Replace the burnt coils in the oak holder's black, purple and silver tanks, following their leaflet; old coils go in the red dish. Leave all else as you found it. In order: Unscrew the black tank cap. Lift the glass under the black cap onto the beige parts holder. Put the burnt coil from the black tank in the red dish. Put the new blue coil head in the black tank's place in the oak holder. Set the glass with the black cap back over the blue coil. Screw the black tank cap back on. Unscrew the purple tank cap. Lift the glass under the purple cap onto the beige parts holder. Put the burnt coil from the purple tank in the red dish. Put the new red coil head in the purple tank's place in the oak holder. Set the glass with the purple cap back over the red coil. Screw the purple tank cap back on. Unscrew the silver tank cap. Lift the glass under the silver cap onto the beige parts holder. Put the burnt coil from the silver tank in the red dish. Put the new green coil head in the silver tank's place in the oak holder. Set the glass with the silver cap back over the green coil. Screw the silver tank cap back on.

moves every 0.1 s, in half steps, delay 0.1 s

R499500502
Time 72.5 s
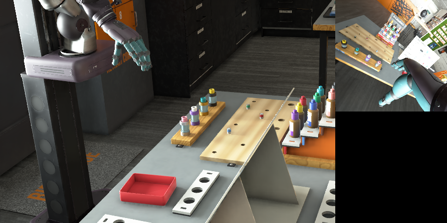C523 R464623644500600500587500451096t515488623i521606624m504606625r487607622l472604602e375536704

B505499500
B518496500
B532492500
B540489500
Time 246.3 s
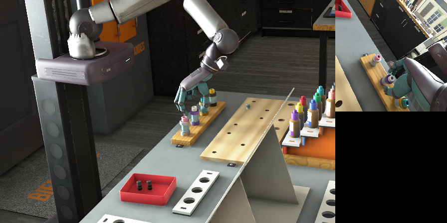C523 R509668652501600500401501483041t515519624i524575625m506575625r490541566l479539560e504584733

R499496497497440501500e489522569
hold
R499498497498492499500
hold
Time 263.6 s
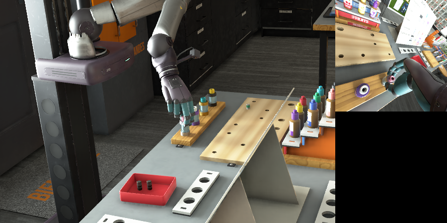C523 R500668634501600503542503409021t517529624i524565625m506565624r490540562l479540555e505590739

R499496497499356497500r500500497l500500498
R499496497500350496500l500500498e501518350
R499496497500348496500i499493498r500501498l500501498
R499498497502348496500
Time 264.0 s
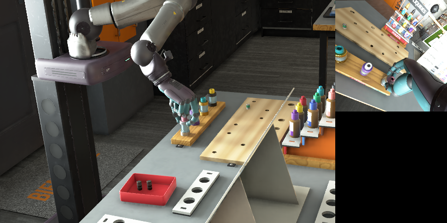C523 R500668634498600503593503464020t517528624i524564625m505564624r490540559l479540553e507592719

R498500499503348497500e473494374
R498500499503350497500t498521493m501494498r499501498l500501499e458456383
R498498499503348497500e445426392
R498498499503348499500e444426409
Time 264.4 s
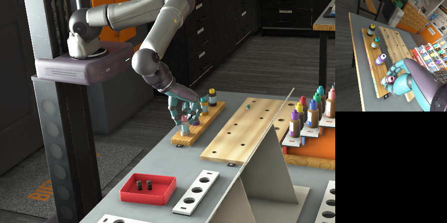C523 R500668633497600502590502543020t517529624i524564625m506564624r490541557l478541551e503592699

R500498500501348498500t498520494r500502499e451444428
R500498500501348498500e464464449
R500498500501348498500
R500498500500348500500
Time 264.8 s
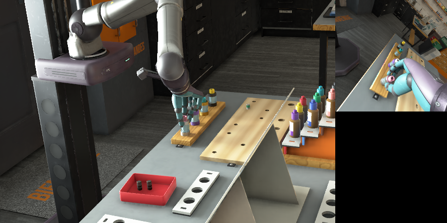C523 R500668633497600499530501595021t516529624i524564625m506565625r490543556l478541551e495582687

R502498501500348500500
R502498501499348502500
R501498503501348503500m500491497
R499498502501348503500
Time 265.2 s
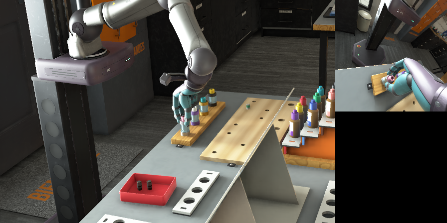C523 R500668633499600497451502587021t515530624i524565625m506566625r490543556l478541551e497583690

R499500502501348503500e537510624
R499500502499348502500e542534652
R499500502499348502500e536544669
R497498501498348504500e523540670
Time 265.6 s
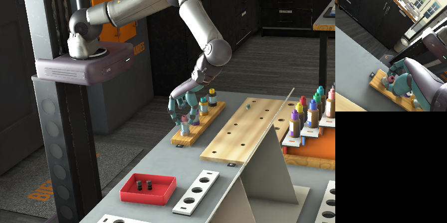C523 R501668633502600498403502524021t515530624i524564625m506566625r490543556l478541551e503584707

R497498501497348503500e502508652
R497498501497348501500e488486635
R498498499497348501500
R496500498497348501500
